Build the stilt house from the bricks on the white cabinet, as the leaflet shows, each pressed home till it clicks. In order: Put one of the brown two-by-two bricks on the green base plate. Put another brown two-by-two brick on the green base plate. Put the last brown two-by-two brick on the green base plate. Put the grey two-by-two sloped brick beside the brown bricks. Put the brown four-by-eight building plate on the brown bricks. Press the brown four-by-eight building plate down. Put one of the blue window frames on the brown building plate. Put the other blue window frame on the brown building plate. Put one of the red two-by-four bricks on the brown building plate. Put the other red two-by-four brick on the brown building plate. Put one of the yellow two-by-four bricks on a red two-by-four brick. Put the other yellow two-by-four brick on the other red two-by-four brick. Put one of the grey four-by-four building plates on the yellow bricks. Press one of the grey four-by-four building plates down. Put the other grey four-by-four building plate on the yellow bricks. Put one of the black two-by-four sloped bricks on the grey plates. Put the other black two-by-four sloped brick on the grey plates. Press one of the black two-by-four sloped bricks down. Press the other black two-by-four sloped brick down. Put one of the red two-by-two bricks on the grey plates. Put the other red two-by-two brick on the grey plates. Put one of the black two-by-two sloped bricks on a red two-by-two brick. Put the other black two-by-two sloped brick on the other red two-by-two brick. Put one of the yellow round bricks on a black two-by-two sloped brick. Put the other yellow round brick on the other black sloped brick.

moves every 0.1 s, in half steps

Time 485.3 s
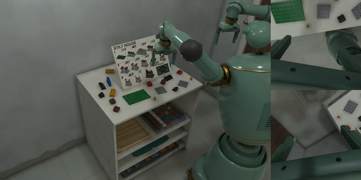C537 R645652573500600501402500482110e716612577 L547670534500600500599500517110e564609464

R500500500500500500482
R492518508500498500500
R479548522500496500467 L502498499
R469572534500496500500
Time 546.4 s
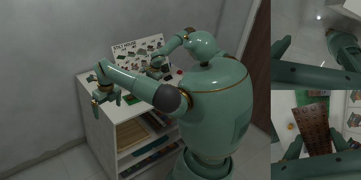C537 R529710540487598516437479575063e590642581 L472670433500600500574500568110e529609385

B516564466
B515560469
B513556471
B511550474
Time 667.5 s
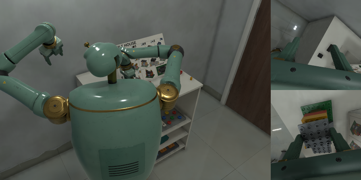C537 R500706528520598495449514585063e561645525 L397654518491590542561471574073e353639454

hold
R502510499
R502522499501502502500
R502522499
R502512499
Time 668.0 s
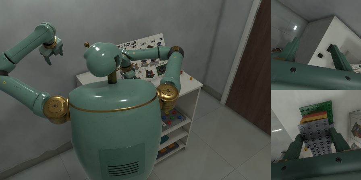C537 R500709528519598496450513586063e562648526 L397654518491590542561471574073e353639454

R501504497
R501502497
R504500500
R507500501
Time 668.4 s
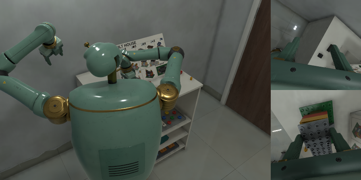C537 R500710528519598496450513586063e562648526 L397654518491590542561471574073e353639454

R508500499
R506500495
R506502495502500504500
R505506496502500510500
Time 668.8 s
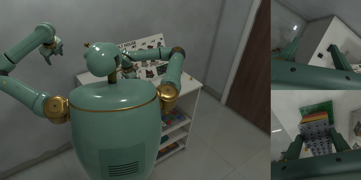C537 R502710528518598496450512586063e564648525 L397654518491590542561471574073e353639454

R505510498504500518500
R505510498504500520500
R504516498504500520500
R502518499503500516500
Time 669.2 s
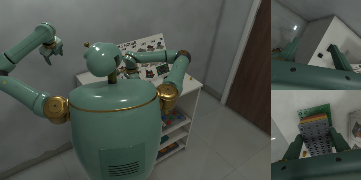C537 R502711528506600500448503586063e572653523 L397654518491590542561471574073e353639454

R502522499
R502528499
hold
hold
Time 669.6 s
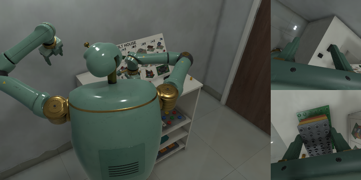C537 R502713528500600501448499586063e574654522 L397654517491590542561471574073e353639454

R502508499
R502500499
R502498499500500500500
hold
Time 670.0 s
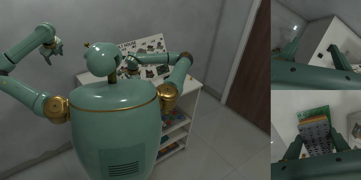C537 R502713528500600501448499586063e575654522 L397654518491590542561471574073e353639454

R502496499
hold
hold
R499498498500500500514
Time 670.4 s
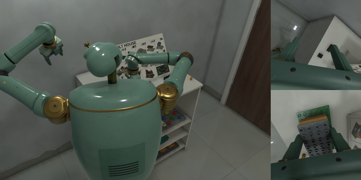C537 R503713528500600501448499586063e575654522 L397654518491590542561471574073e353639454

R499498498500500500510
hold
hold
R502492499
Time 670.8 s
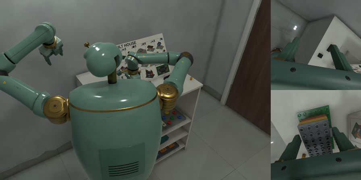C537 R502713528500600500448499586073e575654522 L397654518491590542561471574073e353639454

R502476499
R500468500
R497476499
R497490497499500498465
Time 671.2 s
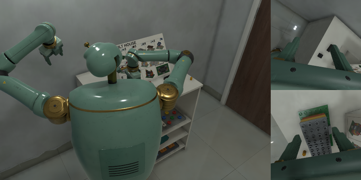C537 R502708528500600501448499586073e575652521 L397654518491590542561471574073e354639454

R497502497
R497508499
R497512499
R499516498
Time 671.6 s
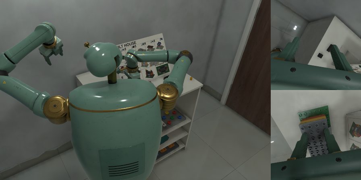C537 R502710527500600500448500586038e574652522 L397654518491590542561471574073e353639454

R499522498496500500500
R501528497491500500500
R501536497489500500500
R501538497492500497500
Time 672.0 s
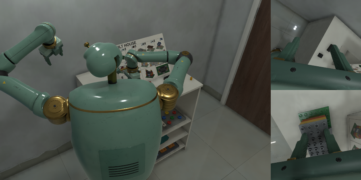C537 R501710528500600497448502586038e573653522 L397654517491590543561471574073e353639454

R501536497498500490500
R501536497506500489500
R503536497514500498500
R503536497513500510500
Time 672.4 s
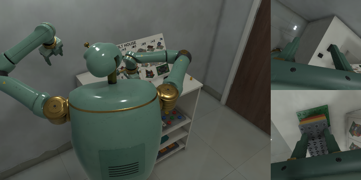C537 R502710527503600506448497586037e572652523 L397654517491590542561471574073e354639454

R502536499501500517500
R502534499493500514500
R500526500494500505500
R500516500497500497500
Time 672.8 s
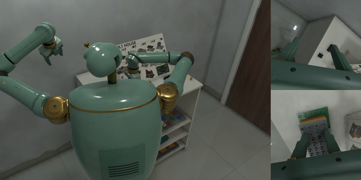C537 R502710527498600501448498586038e575654521 L397654517491590542560471574073e353639454

R499500498499500494500
R499490498500500496500
R499488498
hold
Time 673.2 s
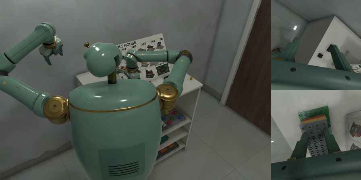C537 R502709527501600501448500586038e573652522 L397654518491590542560471574073e353639454

hold
hold
hold
R482488513501502497500
R458480528504502494500
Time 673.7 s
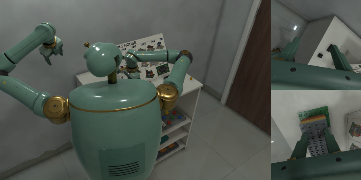C537 R500708528501600501449500586038e572651523 L398654518491590542561471574073e353639454

R435488540505502491500
R423506548504502489540
R417518550507502490540
R417522550507502490529
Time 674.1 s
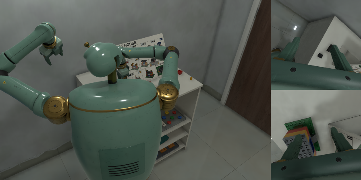C537 R485708538508600504450501587078e552648528 L397654518491590542561471574073e354639454

R417522550507502490500
R418520552509502490500
R418522552509500490500
R418522552508500492500
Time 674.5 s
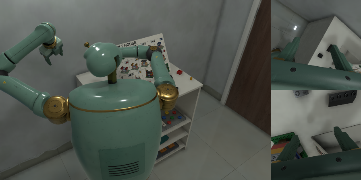C537 R468712549517598508451501587081e529649528 L397654518491590542561471574073e354639454

R421524548508502492500
R428528545508502492500
R445532533508500492500
R466534522506500495500
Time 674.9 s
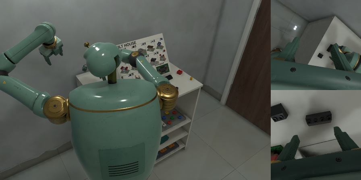C537 R454718558523597511452501588081e506655521 L397654518491590542560471574073e354639454

R485524511
hold
R500500500
hold
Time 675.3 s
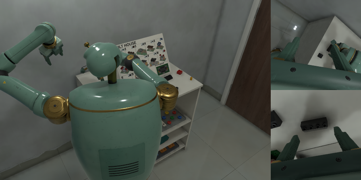C537 R452721559524596513452500588081e502658519 L397654518491590542561471574073e354639454

R500500500
R503508501500504500500
R506516499500508500500
R504522498500508500500
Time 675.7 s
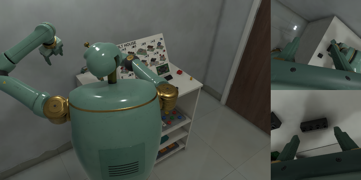C537 R452722559524596512454500589081e502659519 L397654518491590542561471574073e353639454

R502524499
R499522498
R500516500
hold
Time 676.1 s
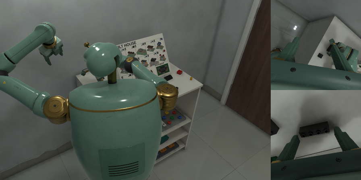C537 R452727559524596512456500590081e501662519 L397654518491590542560471574073e353639454

hold
hold
R502498499500500500460
R502500499500500500460
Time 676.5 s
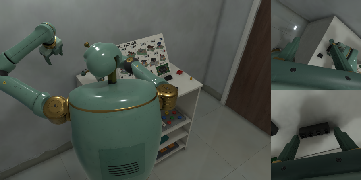C537 R452728559524596512456500590067e501662519 L397654518491590542561471574073e353639454

R499500498500500500460
R499500498500500500490
R499500498500500500490
R502500499500500500490
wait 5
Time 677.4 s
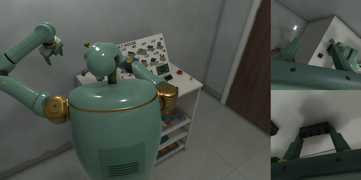C537 R452728559524596512456500590062e501662519 L397654518491590542561471574073e353639454

R514474496501484502500
R531448491502466504500
R552442484501452506500e608446542
R566454475499444507500e624460537
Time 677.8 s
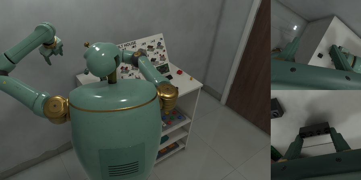C537 R458720558519597517439498579062e515654525 L397654518491590542561471574073e353639454

R571462473499438507500
R575464471497436508500
R577466470496436506500
R578468469496436506500
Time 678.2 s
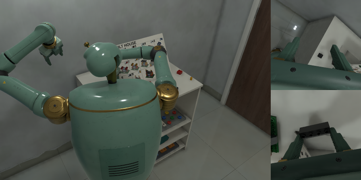C537 R473713552504597522410494544062e541648528 L397654518491590542561471574073e353639454

R578470468495436504500
R578470468494436505500
R578470468494436505500
R578470468494436505500
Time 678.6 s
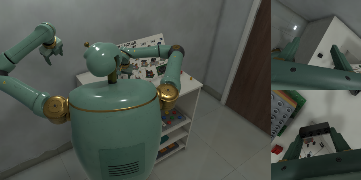C537 R488707546490598518400490500062e564645524 L397654518491590542561471574073e353639454

R577472466493436503500
R575476467493438503500
R564492472495446502500
R549506478496458500500
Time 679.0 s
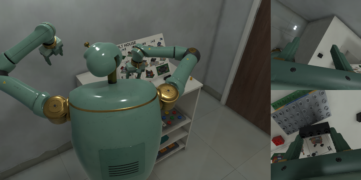C537 R502703540482598509408487463062e583645516 L397654518491590542561471574073e353639454

R527510488496476500500
R510504493
hold
hold
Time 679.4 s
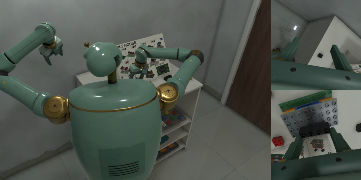C537 R506705537481598504415486450062e586646514 L397654518491590542560471574073e353639454

R503504501502500499500
R503508503502498499500
R503510501
R500508500
